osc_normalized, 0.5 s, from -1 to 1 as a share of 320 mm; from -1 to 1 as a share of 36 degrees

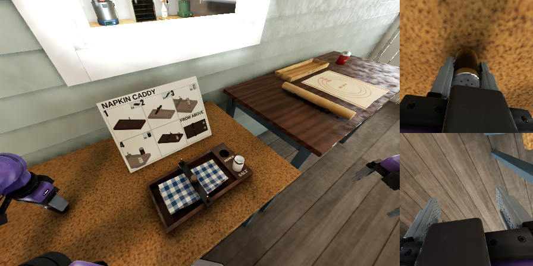R 401 -450 141, 0 1 -100, 91 41 1, 94. L 242 523 43, 0 0 -100, 5 -100 0, 40. Base. Camera 131 14 573, 70 12 -70, 17 -99 0

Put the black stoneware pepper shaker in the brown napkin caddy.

[0.000, 0.000, 0.000, 0.000, 0.000, 0.000, -0.99, 0.041, -0.072, 0.105, 0.000, 0.000, 0.000, 1.00, 0.000, 0.000, 0.000]
